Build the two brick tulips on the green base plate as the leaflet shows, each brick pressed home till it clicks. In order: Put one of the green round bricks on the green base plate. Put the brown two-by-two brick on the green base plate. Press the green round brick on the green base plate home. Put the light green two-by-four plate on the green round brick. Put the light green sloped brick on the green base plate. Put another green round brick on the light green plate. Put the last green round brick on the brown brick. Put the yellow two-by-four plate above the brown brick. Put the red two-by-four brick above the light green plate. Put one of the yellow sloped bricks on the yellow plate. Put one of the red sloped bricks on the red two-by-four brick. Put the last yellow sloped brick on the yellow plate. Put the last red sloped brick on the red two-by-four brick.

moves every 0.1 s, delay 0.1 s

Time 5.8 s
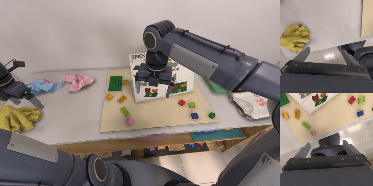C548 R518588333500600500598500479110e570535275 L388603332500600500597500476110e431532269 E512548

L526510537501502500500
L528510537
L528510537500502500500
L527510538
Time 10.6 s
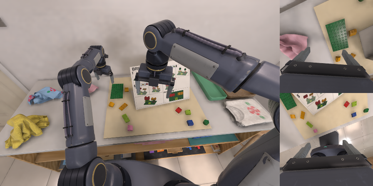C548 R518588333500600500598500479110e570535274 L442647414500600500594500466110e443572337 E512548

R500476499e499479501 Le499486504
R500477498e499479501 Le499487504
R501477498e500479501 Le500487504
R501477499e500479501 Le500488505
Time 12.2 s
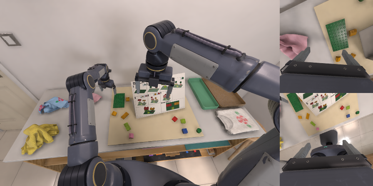C548 R518589333500600500598500479110e570535274 L442676414500600500594500466110e442584342 E512548

hold
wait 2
L500498498
L499498498 B500500499
R501499498 L498498498 B500500498
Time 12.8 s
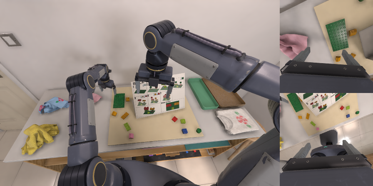C548 R518588333500600500598500479110e570535274 L441676414500600500594500466110e442584342 E512548

L497499497 B500500497
L496499496 B501500497
L495498496500499500500 B501500496
L494498496 B501500495
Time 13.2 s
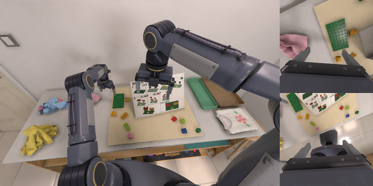C548 R518588332500600500598500479110e570535274 L440676413500600500594500466110e441583341 E512548

L493499495500499501500 B500499494
L492499495500498501500 B501499494
L492499494500498500500 B501500493
L490499494 B501500492
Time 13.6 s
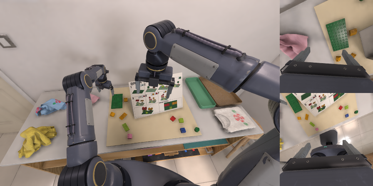C548 R518588332500600500598500479110e570535274 L436676412500600500595500469110e439582340 E512548

L488499493500498500500 B501499491
L488497493 B502499490
L488498492500498500500 B502499490
L486499492500498500500 B501500489
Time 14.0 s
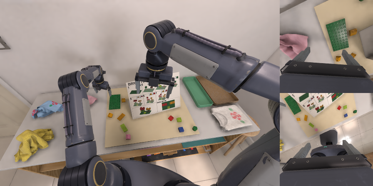C548 R518588332500600500598500479110e570535274 L431676409500600500596500471110e436581339 E512548

L485499491500497500500 B501500488
L485498490 B502499487
L484499489500497500500 B502499487
L484499489500497500500 B502499486
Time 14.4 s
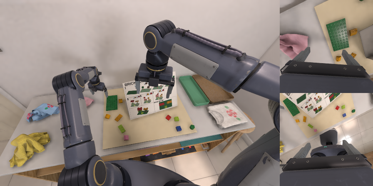C548 R518588332500600500598500479110e570535274 L424676405500600500597500475110e432579337 E512548

L483498489501497500500 B502499486
L482499488500497500500 B502499485
L481498487500497500500 B502499484
L481499486500497500500 B502499483
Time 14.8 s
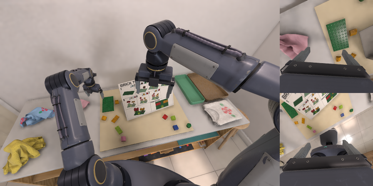C548 R518588332500600500598500479110e570535274 L416676401500600500598500479110e428576334 E512548

L480499485500496500500 B502499483
L479499485500496501500 B503499483
L478498484500496501500 B503499482
L479498483500497500500 B503499481
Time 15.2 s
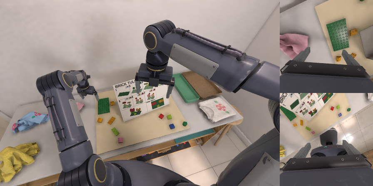C548 R518588333500600500598500479110e570535274 L407676395499600500599501485110e424574331 E512548

L478499482500496500500 B502499480
L478499481500496500500 B502499480
L478498481500496500500 B503498479
L477499480500496500500 B503498479
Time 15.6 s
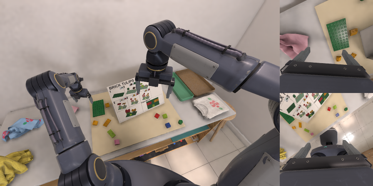C548 R518588333500600500598500479110e571535274 L397676388500600500600500490110e419572327 E512548

L477499480500495500500 B503499479
L476499478500495500500 B503499478
L476499477500496500500 B503499477
L477498477500496500500 B503498477
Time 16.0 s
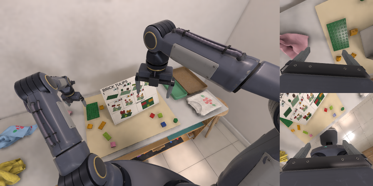C548 R518588333500600500598500479110e571535274 L387676379500600500600500497110e415570322 E512548

L477498476500495500500 B503498477
L477499476500495501500 B503498477
L476499475500495501500 B504499476
L476499474500495500500 B504499476
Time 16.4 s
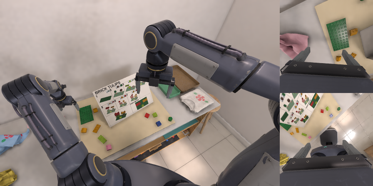C548 R518588333500600500598500479110e570535274 L377676370499600500600501504110e410568317 E512548

L476498473500495500500 B503499475
L478499472500495500500 B503498475
L479499471500495500500 B504498475
L478499472500495500500 B504498475
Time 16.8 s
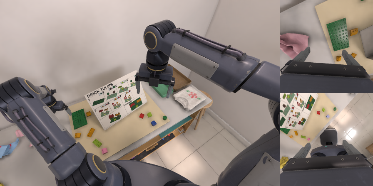C548 R518588333500600500598500479110e571535274 L366676358500600500599500511110e406567312 E512548

L478499471500495500500 B503499475
L478499469500495500500 B503499475
L479498468500495500500 B504498474
L479498468500495500500 B504498473
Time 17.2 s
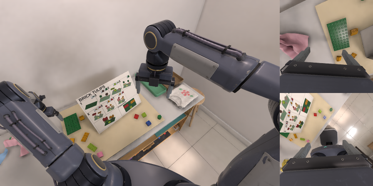C548 R518588333500600500598500479110e571535275 L357676346500600500598500519110e402566306 E512548

L481499469500495500500 B503498474
L480500468500494500500 B503499475
L481499467500494501500 B504499475
L481498467500495501500 B504498474
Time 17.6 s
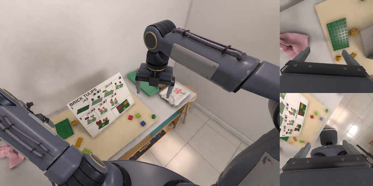C548 R518588333500600500598500479110e571535275 L348676333500600500596500527110e398566300 E512548

L483499467500495500500 B504498474
L483498465500495500500 B503498473
L483499466500495500500 B503499474
L484499465500495500500 B504498473
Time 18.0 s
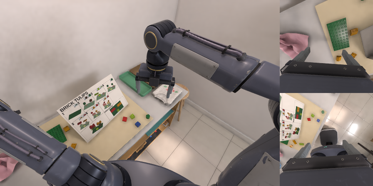C548 R518588333500600500598500479110e571535275 L340676319500600500594500534110e395566294 E512548

L485499466500495500500 B504498475
L486498466500494500500 B503498475
L487499465500495500500 B503499475
L488500465500495500500 B504499474
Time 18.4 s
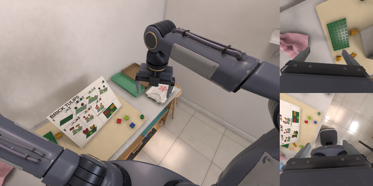C548 R518588333500600500598500479110e571535275 L334676305500600500591500541110e392567288 E512548

L488499465500495501500 B504499474
L489499465500495501500 B503498475
L489498465500495500500 B503498475
L490499465500495500500 B503498475
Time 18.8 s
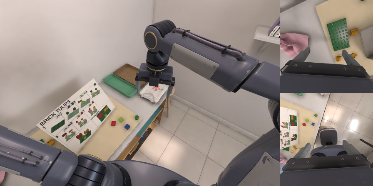C548 R518588333500600500598500479110e571535275 L328676290500600500588500547110e390568282 E512548

L491499465500495500500 B504499475
L492500466500495500500 B504499476
L492499466500495500500 B503498477
L493499467500495500500 B503498477
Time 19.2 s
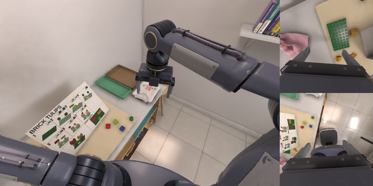C548 R518588333500600500598500479110e571535274 L325676276500600500584500554110e387570276 E512548

L494498465500495500500 B503499477
L495500468500496500500 B503499477
L494500468500496500500 B503498478
L496499469500496501500 B503498479
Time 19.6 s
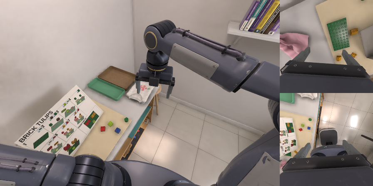C548 R518588333500600500598500479110e571535275 L322676263500600500581500559110e385572270 E512548

L497498469500495501500 B503499479
L497499470500495500500 B503499479
L497500470500496500500 B503499479
L498499472500497500500 B503499481
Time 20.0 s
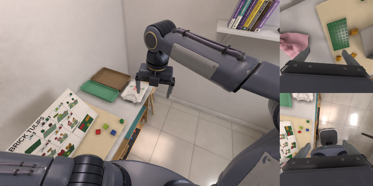C548 R518588333500600500598500479110e571535275 L320676250499600500577500564110e384574265 E512548

L499499473500496500500 B502499481
L499499473500496500500 B502499482
L499499472500496500500 B503499481
L499499474500497500500 B503499483
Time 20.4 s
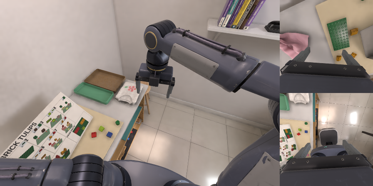C548 R518588333500600500598500479110e571535275 L319676239500600500573500569110e383576259 E512548

L500500477500497500500 B502499484
L500499477499497501500 B502499484
L500499478500497501500 B502499484
L501499479500497500500 B502499485
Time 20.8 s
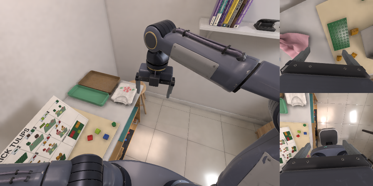C548 R518588333500600500598500479110e571535275 L318676229499600500570501572110e382579254 E512548

L502499479500497500500 B502499486
L502499480500497500500 B502499487
L502500482500497500500 B502499488
L501500482500497500500 B502499488
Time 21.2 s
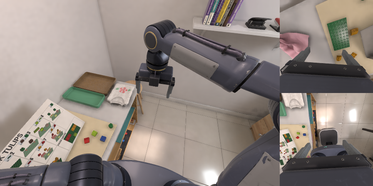C548 R518588333500600500598500479110e571535275 L318676221500600500566500575110e382581250 E512548

L501499483 B501499488
L502499484500498500500 B501499489
L502499486500498500500 B501500490
L502499487500498500500 B502500491
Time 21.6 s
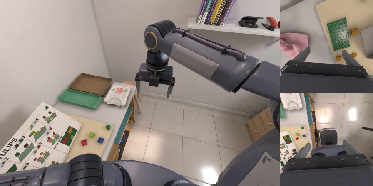C548 R518588333500600500598500479110e571535275 L319676214500600500564500577110e382583246 E512548

L501499488 B501500492
L502499490500499500500 B501499493
L502499490500498500500 B501499493
L502499491 B501500494
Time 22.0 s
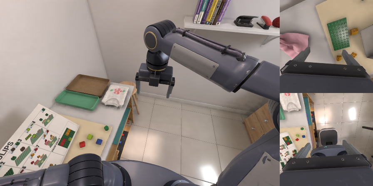C548 R518588333500600500598500479110e571535275 L319676210500600500562500578110e382585244 E512548

L502499493 B501500495
L501500494500499501500 B501500496
L501499495 B500500496
L502498496 B500500497
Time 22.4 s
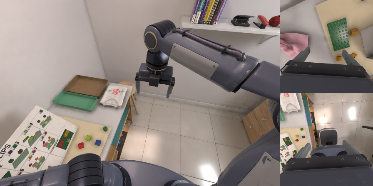C548 R518588333500600500598500479110e571535275 L319676207499600500561501579110e382586242 E512548

L501499497
L501499497 B500500499
L501500504
L502500507500501500500 B500501500
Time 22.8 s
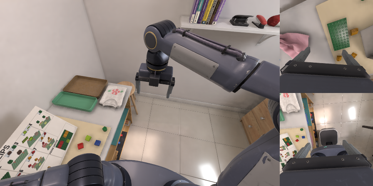C548 R518588333500600500598500479110e571535275 L319676207499600500561500579110e382586242 E512548

L504499505 B500504500
L507498500 B500507500
L508499499 B500508500
L510500498 B500509500
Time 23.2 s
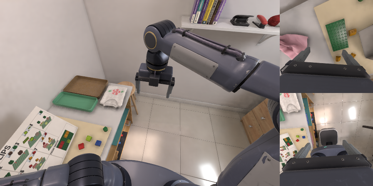C548 R518588333500600500598500479110e571535275 L321676208499600500562501578110e383583243 E512548

L511499498 B500509500
L509498498 B500509500
L507499499 B500507500
L506499498 B500505500
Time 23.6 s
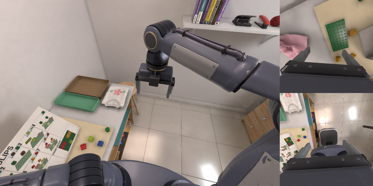C548 R518588333500600500598500479110e571535275 L325676207499600500562500578110e384580243 E512548

hold
hold
hold
hold
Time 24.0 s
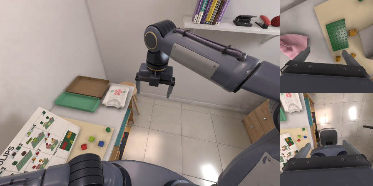C548 R518588333500600500598500479110e571535275 L326676207499600500562500579110e384579243 E512548

hold
hold
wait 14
E505500
E523502
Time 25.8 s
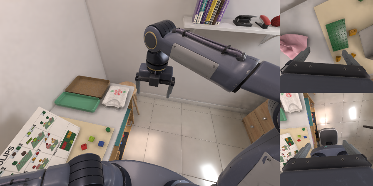C548 R518588333500600500598500479110e571535275 L325676207499600500562500578110e384580243 E512548

E552505
E586509
E616512
E639514
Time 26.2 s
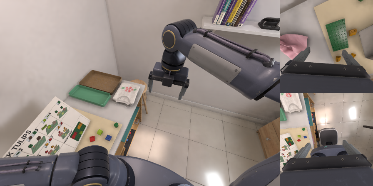C549 R541588327500600500590500457110e579534259 L324676248499600500578500562110e390579271 E525549

E651515
E652515
E639514
E615511
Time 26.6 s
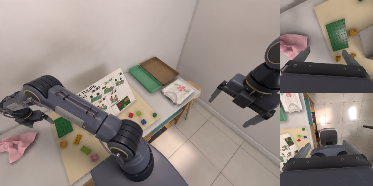C553 R589587288500600500548500412110e580533210 L368674351500600501600500505110e434578331 E561553

E583508
E548505
hold
hold
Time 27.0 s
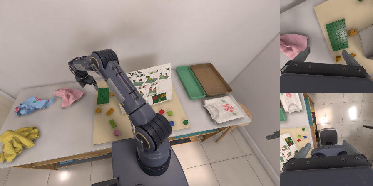C555 R603586256500600500515500401110e567533186 L417674391500600501595500470110e472577349 E581555

hold
hold
hold
hold
L504501504500498500500
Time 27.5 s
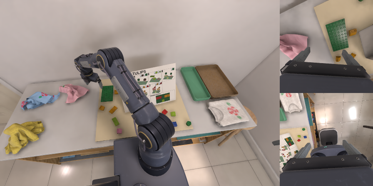C555 R603586255500600500513500401110e567533185 L419674393500600501595500469110e473577350 E582555

L510503509500495500500
L518505519500492500500
L524506527500488500500
L529508534500486500500
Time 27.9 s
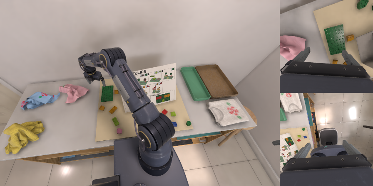C555 R603586255500600500513500401110e567533185 L426676400500600501598500480110e477580354 E582555

L530510537500484500500
L529510533500485500500
L528509528500487500500
L521506520500490500500
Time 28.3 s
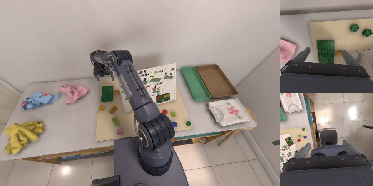C555 R603586255500600500513500401110e567533185 L438680415500600500600500501110e483588360 E582555

L514504513501494500500
L506501506501497500500
L502500501
hold
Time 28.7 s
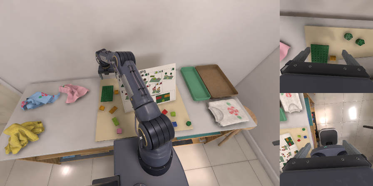C555 R603586255500600500513500401110e567533185 L442682418500600501600500508110e485590361 E582555

hold
hold
hold
L500499499
L501499499
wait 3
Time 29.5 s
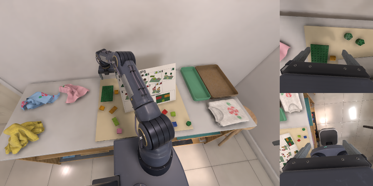C555 R603586255500600500513500401110e567533185 L442682418500600501600500507110e485589361 E582555

L505500501500500500494
L512501504500500500479
L522503510
L529505514500500500460
L534507518
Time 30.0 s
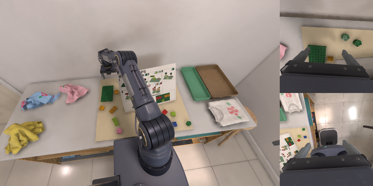C555 R603586255500600500513500401110e567533185 L449683422500600501600500507103e490590363 E582555

L536510520500500500465
L533515518
L525519512500499500493
L515517506
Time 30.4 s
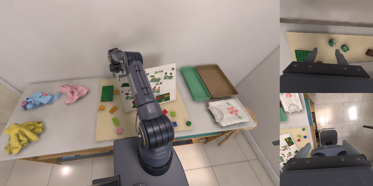C555 R603586255500600500513500401110e566533185 L462689429500600500600500508060e496596366 E582555

L508512503
L503505501
hold
hold
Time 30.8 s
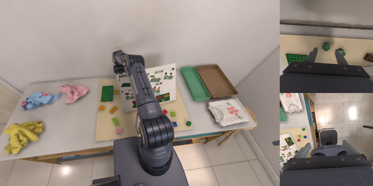C555 R603586255500600500513500401110e566533185 L466693431499600500600501508060e497599367 E582555

hold
L499501500
L499505500500500500495
L499510500500499500500
L499514500500498500491
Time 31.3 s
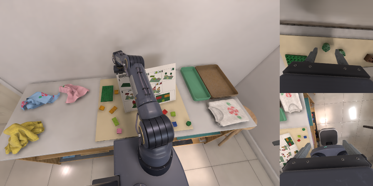C555 R603586255500600500513500401110e567533185 L466695431499600500600501509060e496601367 E582555

L500515501501498500500
L500514501501498500500
L500510501500498500500
L499507500
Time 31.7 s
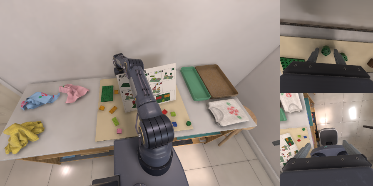C555 R603586255500600500513500401110e567533185 L466701432499600501599500512051e495608367 E582555

L499503499
hold
hold
hold
